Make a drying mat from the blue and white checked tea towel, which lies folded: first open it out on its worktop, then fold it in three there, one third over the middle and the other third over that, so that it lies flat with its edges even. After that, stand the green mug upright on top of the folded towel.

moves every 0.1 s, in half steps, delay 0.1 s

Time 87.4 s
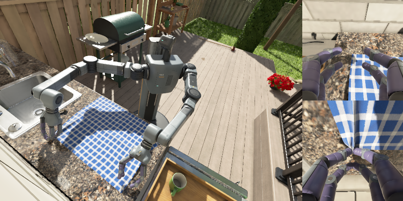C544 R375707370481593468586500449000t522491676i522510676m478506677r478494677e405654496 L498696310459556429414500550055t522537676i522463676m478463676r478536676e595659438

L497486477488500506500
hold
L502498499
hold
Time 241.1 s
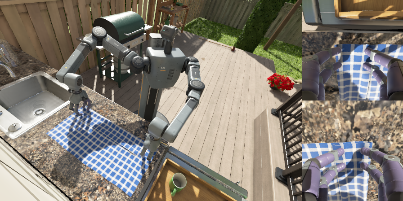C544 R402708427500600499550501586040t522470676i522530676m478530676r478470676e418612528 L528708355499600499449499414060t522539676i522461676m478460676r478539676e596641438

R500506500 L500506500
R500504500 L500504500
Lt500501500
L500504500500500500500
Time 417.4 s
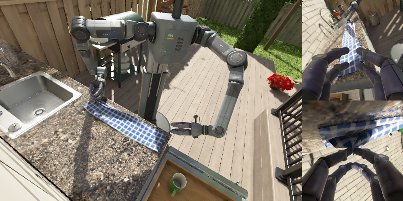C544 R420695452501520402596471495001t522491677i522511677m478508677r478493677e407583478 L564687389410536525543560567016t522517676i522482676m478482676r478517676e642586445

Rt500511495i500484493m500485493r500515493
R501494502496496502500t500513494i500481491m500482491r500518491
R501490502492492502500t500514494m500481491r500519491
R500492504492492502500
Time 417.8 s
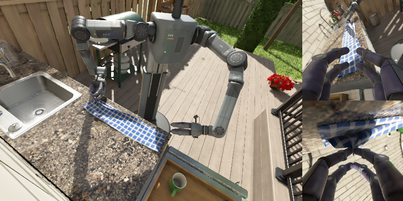C544 R420694452504517402596472499000t522492677i522511677m478507677r478494677e407584478 L564687389410536526543560567016t522517676i522482676m478482676r478517676e642586445

R500492504493492504500t500513494m500482491r500518491
R501494506t500505496i500490494m500491494r500509494
R502494508t500492498i500504498m500507498r500493498
R503494510t500485499i500513499m500516499r500483499
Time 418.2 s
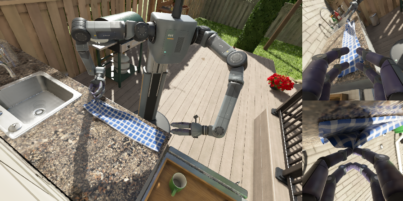C544 R421692453507514401596473503001t522491676i522511676m478508676r478493676e407585478 L564687389410536526543560567016t522517676i522482676m478482676r478517676e642586445

R503494514t500484501i500515501m500516501r500483501
R503494519t500491501i500510501
R500494522
R500490527
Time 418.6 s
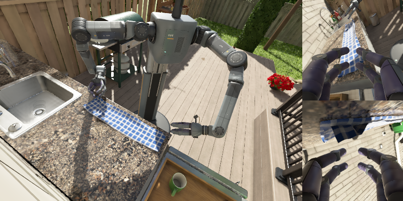C544 R421691457507514401596473503030t522475676i522524676m478524676r478476676e407586478 L564687389410536526543560567016t522517676i522482676m478482676r478517676e642587445

R498486530
R496478531e502500495 Le502500499
R495470530
R492460529
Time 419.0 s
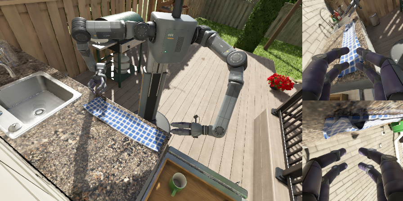C544 R420687462507514401596473503030t522475676i522525676m478524676r478476676e407585477 L564687389410536526543560567016t522517676i522482676m478482676r478517676e642587445

R492460520497500499500
R497474508
hold
hold
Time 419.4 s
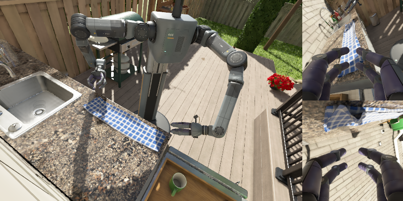C544 R419681466507514401596473503030t522475676i522525676m478524676r478476676e407580478 L564687389410536526543560567016t522517676i522482676m478482676r478517676e642587445

hold
hold
R496504497513496507500 L490500503505488493500t500494500i500506500m500505500r500495500e504474500
R495508496523494515500e502442504 L479500504511476486500e509450500
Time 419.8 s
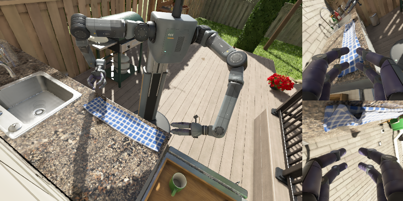C544 R419681466507515401596474503030t522475676i522525676m478524676r478476676e407581478 L564687389410537525543559568016t522517676i522482676m478482676r478517676e642587445

R495508496529492517500e505430502 L475498504513472482500t500494500i500506500m500505500r500495500
R495508496529492517500 L475498504513472482500t500494500i500506500m500505500r500495500
R495508494529492517500 L475500504513472482500t500494500i500506500m500505500r500495500
R496510493530492518500 L474500502513472482500i500505500m500505500r500495500
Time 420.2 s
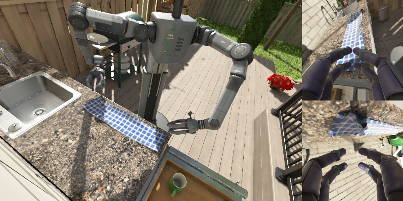C544 R418684465509536407599486504030t522475676i522525676m478524676r478476676e408567479 L558688389412546510534547582000t522508676i522490677m478489676r478511676e643575445

R494510492530492518500 L474498502513472482500t500498499i500503499m500501500r500499500
R496510493529494517500 L474500502513472482500t500495498i500508497m500505498r500495498
R497512495531494516500 L474504502513470482500
R499516494531492516500 L470508502513470482500t500495498m500505498r500495498
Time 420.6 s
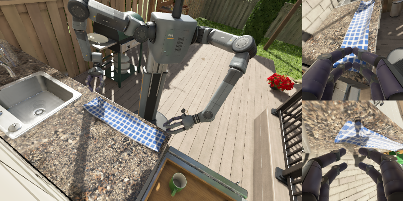C544 R417687463507556418600498507030t522475676i522525676m478524676r478476676e411553479 L553688389418558496520534592000t522507676i522492677m478492676r478508676e640565445

R500522496529492517500 L470514502513472482500
R502528495529494517500 L468518503513472482500
R502528495529494517500 L465520502513472482500t500496498
R503526496528494515500 L467518501511474483500i500506497e442480492
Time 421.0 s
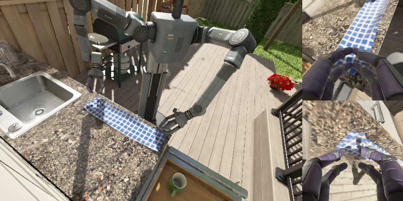C544 R417694463502575434599510514030t522475676i522525676m478524676r478476676e416542477 L545693389431570485500521598000t522507676i522492677m478492676r478508676e627556443

R502516499518496509500 L481512503508484489500t500497498
hold
R503498501 L502498499
hold
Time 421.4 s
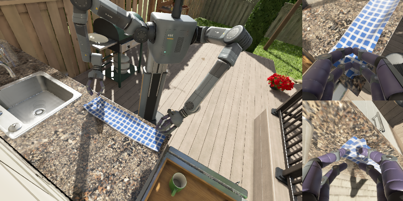C544 R417696463500580440598512517030t522475676i522525676m478524676r478476676e418540476 L543694389435574483494517598000t522507676i522492676m478492676r478508676e622554443

Lm500504498r500496498
Lt500497498i500505497
R500502500 L503508496
R502506499 L509522491i500505498
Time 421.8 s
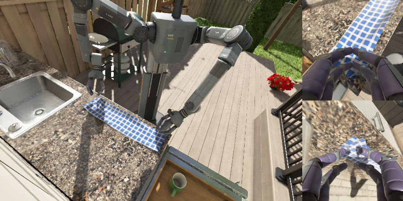C544 R417696463500580440598512517030t522475676i522525676m478524676r478476676e418540476 L543694389435574483494517598000t522507676i522492676m478492675r478508675e622554443

R502510499 L510532488e510532493
R503512496 L508532489i500504499
R501514497 L508526494t500498499i500504498
R500514500 L509518500
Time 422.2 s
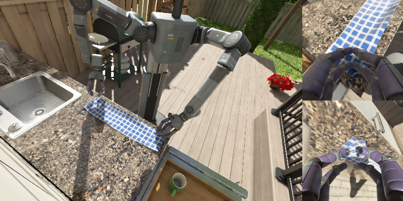C544 R418699462500580440598512517030t522475676i522525676m478524676r478476676e416543476 L545702387435574483494517598000t522508675i522492676m478492675r478508675e624562441

R501512502 L514508502m500503499
R501510502 L521502505t500493497i500510496m500509496r500491496
R502510499 L526502507t500484492i500522488m500521489r500479489e528504506
R502510499 L528504506t500476487i500533480m500532481r500468481
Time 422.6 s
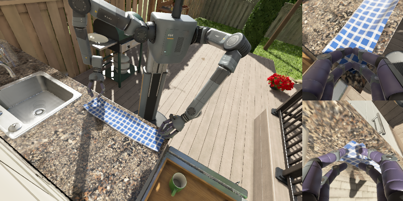C544 R418702462500580440598512517030t522475676i522525676m478524676r478476676e415545476 L548703387435574483494517598000t522507675i522492676m478492675r478507675e626563441

R502510499 L525506505t500476487i500533480
R500512500 L521506505i500533480
R498512501 L511508508
R498510501 L503510505i500534480
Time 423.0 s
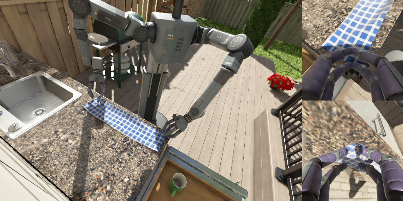C544 R418704462500580440598512517030t522475676i522525676m478524676r478476676e414549476 L553704389435574483494517598000t522505675i522493675m478493675r478506675e631564442

R500510500 L497510504t500476487
R500510500 L497510504
R500508500 L499508503t500476488
L500504500i500535480
